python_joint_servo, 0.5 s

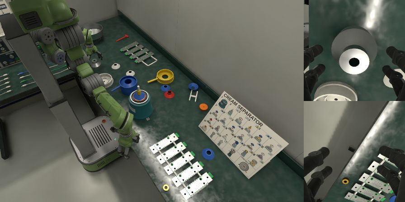R joints 88 -9 70 42 134 129 15, 96 -642 987, 0 0 -100, 86 51 0, 79, tips 19 -47 147, 18 48 147, -18 48 147, -18 -48 147. L joints 27 -37 30 103 141 118 -56, 278 295 859, 0 -1 -100, 98 18 0, 101, tips 18 59 147, 18 -59 146, -18 -59 146, -18 59 146. Torso joints 837. Base. Camera -53 -1101 1919, 35 54 -77, 83 -56 -2
right.servo_j([1.534, -0.154, 1.214, 0.735, 2.331, 2.252, 0.262])
right.gripper.move(0.079)
right.move_thumb(0.019, -0.047, 0.147)
right.move_index(0.018, 0.048, 0.147)
right.move_middle(-0.018, 0.048, 0.147)
right.move_ring(-0.018, -0.048, 0.147)
left.servo_j([0.469, -0.640, 0.516, 1.789, 2.455, 2.054, -0.983])
left.gripper.move(0.101)
left.move_thumb(0.018, 0.059, 0.147)
left.move_index(0.018, -0.059, 0.146)
left.move_middle(-0.018, -0.059, 0.146)
left.move_ring(-0.018, 0.059, 0.146)
torso.move(0.837)
base.move(0.000, 0.000, 0.000)

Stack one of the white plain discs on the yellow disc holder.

left.servo_j([0.471, -0.599, 0.442, 1.732, 2.523, 1.919, -0.914])
left.move_thumb(0.018, 0.059, 0.146)
